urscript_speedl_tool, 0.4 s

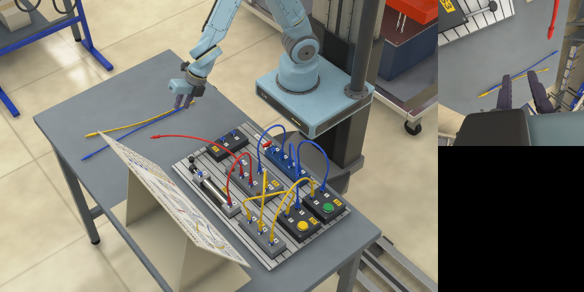R -173 1229 1296, -40 89 -22, -75 -46 -48, 26. Base. Camera 1398, -4 74 67, 100 5 0

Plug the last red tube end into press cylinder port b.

speedl(in_tool([-0.007, 0.101, 0.061, -0.26, -0.29, -0.35]), a=5)
rq_move(163)
set_base([0.000, 0.000, 0.000])
